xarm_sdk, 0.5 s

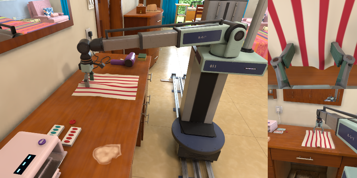R 270 -795 8, 0 0 -100, 100 7 0, 78. Base. Camera 1110 -388 505, -85 -13 -52, -16 99 1
arm.set_servo_cartesian([269.5, -795.0, 7.9, 179.9, -0.1, 94.2])
arm.set_gripper_position(690)
base.move(0.0, 0.0, 0.0)

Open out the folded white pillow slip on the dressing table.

arm.set_servo_cartesian([270.8, -798.3, 27.0, 179.9, 0.0, 94.2])
arm.set_gripper_position(654)
base.move(-0.2, 0.0, 0.0)
